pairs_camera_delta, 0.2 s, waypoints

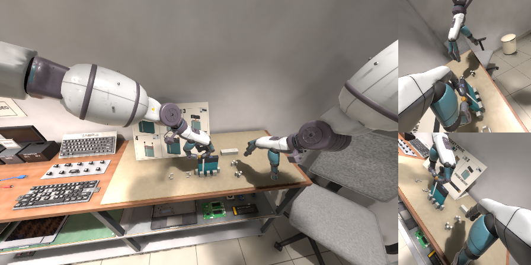R 258 132 563, 0 80 61, -48 -53 70, 119, tips 21 -14 152, 30 130 154, 6 130 154. L 0 112 605, 0 80 60, -97 13 -18, 7, tips 24 -39 133, 27 -78 135, 9 -54 93. Camera 588, 0 -79 -61

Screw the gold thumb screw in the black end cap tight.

R: position x=+1 y=+0 z=+0 rotation rx=+0.1 ry=-0.2 rz=-0.4 thumb thumb_x=+0 thumb_y=+0 thumb_z=+0 index index_x=+0 index_y=+0 index_z=+0 middle middle_x=+0 middle_y=+0 middle_z=+0 | L: position x=+2 y=+0 z=+0 rotation rx=+0.0 ry=+2.8 rz=+2.1 grip=-6 thumb thumb_x=+0 thumb_y=-4 thumb_z=+0 index index_x=+0 index_y=+5 index_z=+0 middle middle_x=+0 middle_y=+0 middle_z=+0
